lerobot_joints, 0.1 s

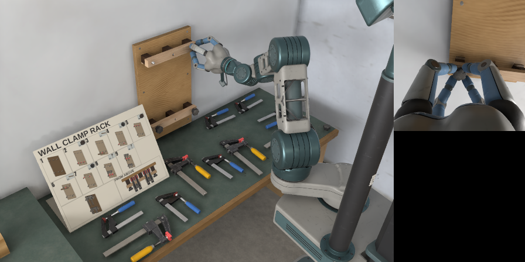R joints -47 72 25 114 -43 -40 -84, 766 51 415, 99 11 0, -9 79 61, 24, tips 0 -21 157, 22 0 157, 0 22 157, -21 0 157. Torso joints 558. Base. Camera -404 855 1119, 65 -45 -61, -56 -83 0
{"j1.pos": -46.7, "j2.pos": 71.7, "j3.pos": 24.6, "j4.pos": 114.4, "j5.pos": -43.0, "j6.pos": -40.0, "j7.pos": -83.5, "grip.pos": 15, "thumb_x.pos": 0.0, "thumb_y.pos": -20.8, "thumb_z.pos": 156.6, "index_x.pos": 22.0, "index_y.pos": 0.0, "index_z.pos": 157.5, "middle_x.pos": 0.0, "middle_y.pos": 21.9, "middle_z.pos": 157.1, "ring_x.pos": -20.6, "ring_y.pos": 0.0, "ring_z.pos": 157.5, "t1.pos": 558.1, "forward.pos": 0.0, "left.pos": 0.0, "turn_left.pos": 0.0}

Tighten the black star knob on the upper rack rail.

{"j1.pos": -45.1, "j2.pos": 69.6, "j3.pos": 23.4, "j4.pos": 115.4, "j5.pos": -42.2, "j6.pos": -39.8, "j7.pos": -58.2, "grip.pos": 6, "thumb_x.pos": 0.0, "thumb_y.pos": -9.8, "thumb_z.pos": 151.5, "index_x.pos": 3.2, "index_y.pos": 0.0, "index_z.pos": 148.5, "middle_x.pos": 0.0, "middle_y.pos": 4.2, "middle_z.pos": 148.1, "ring_x.pos": -2.7, "ring_y.pos": 0.0, "ring_z.pos": 148.5, "t1.pos": 558.1, "forward.pos": 0.0, "left.pos": 0.0, "turn_left.pos": 0.0}
